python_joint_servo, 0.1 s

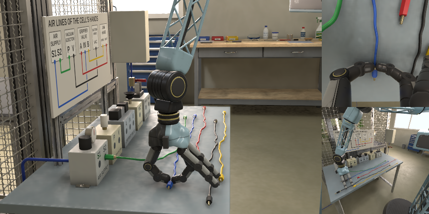R joints -22 80 7 76 -13 26 -126, 706 327 9, -2 0 -100, -95 31 2, 1, tips 0 -14 159, 30 125 157, 0 10 161, -30 125 157. Torso joints 863. Base. Camera 874 1393 493, -13 -96 -24, -99 14 -2
arm.servo_j([-0.389, 1.400, 0.113, 1.319, -0.227, 0.454, -2.207])
arm.gripper.move(0.001)
arm.move_thumb(0.000, -0.014, 0.159)
arm.move_index(0.030, 0.125, 0.157)
arm.move_middle(0.000, 0.010, 0.161)
arm.move_ring(-0.030, 0.125, 0.157)
torso.move(0.863)
base.move(0.000, 0.000, 0.000)

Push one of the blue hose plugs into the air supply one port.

arm.servo_j([-0.387, 1.363, 0.116, 1.354, -0.230, 0.456, -2.203])
arm.gripper.move(0.000)
arm.move_thumb(0.000, -0.009, 0.156)
arm.move_index(0.030, 0.120, 0.161)
arm.move_middle(0.000, 0.002, 0.156)
arm.move_ring(-0.030, 0.120, 0.162)
